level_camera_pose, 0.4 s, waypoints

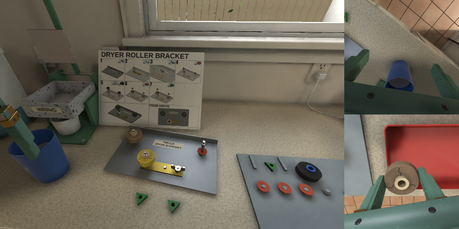R 750 334 184, 0 100 0, 99 0 15, 57. L -293 206 161, 0 100 0, -95 0 -31, 110. Base. Head -18 36. Camera 1331, 0 59 81, 100 0 0
R687583296500600500599500515057 L427551290500600500405500469110 B500500500 E500500

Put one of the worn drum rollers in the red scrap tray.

R694586293506600501599494513047
